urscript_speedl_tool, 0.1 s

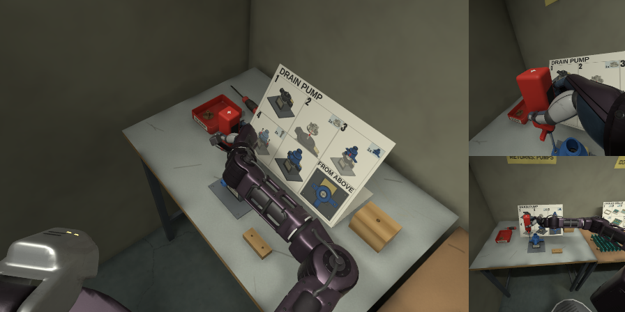R -10 657 633, -50 55 67, 72 -17 67, 36, tips 24 15 106, 18 64 106, 4 62 106, -11 60 100, -23 84 88. Base. Camera 891, 0 77 64, 100 0 0

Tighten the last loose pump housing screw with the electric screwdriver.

speedl(in_tool([-0.001, -0.005, -0.001, -0.03, 0.00, 0.00]), a=5)
rq_move(188)
set_thumb([0.000, 0.000, 0.000])
set_index([0.000, 0.000, 0.000])
set_middle([0.000, 0.000, 0.000])
set_ring([0.000, 0.000, 0.000])
set_little([0.000, 0.000, 0.000])
set_base([0.000, 0.000, 0.00])
